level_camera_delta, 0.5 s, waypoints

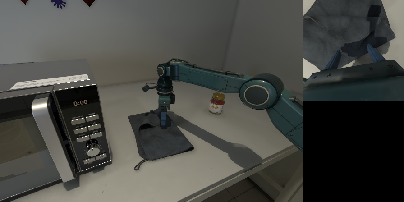R 55 367 550, 0 100 0, 7 0 100, 80. Camera 406, 0 46 89, 100 0 0

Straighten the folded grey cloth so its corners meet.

R488519511501500500506
